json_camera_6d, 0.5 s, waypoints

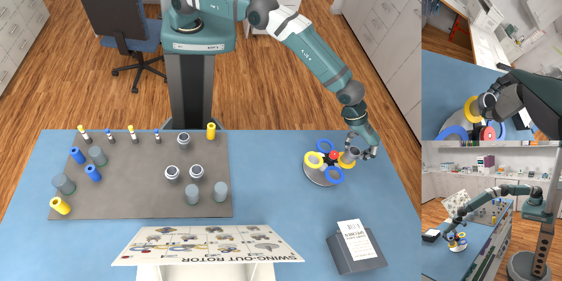R 502 33 871, -3 59 81, 77 53 -36, 34, tips 15 23 124, 21 71 125, 4 72 125. Base. Camera 862, 4 -56 -83
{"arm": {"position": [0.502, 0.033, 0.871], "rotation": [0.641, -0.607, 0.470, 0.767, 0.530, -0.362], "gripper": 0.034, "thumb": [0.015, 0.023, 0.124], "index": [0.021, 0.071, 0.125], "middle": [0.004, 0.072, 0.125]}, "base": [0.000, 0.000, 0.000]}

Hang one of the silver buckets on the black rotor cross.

{"arm": {"position": [0.500, 0.048, 0.894], "rotation": [0.641, -0.607, 0.470, 0.767, 0.529, -0.363], "gripper": 0.020, "thumb": [0.016, 0.037, 0.121], "index": [0.021, 0.061, 0.123], "middle": [0.004, 0.068, 0.124]}, "base": [0.000, 0.000, 0.001]}
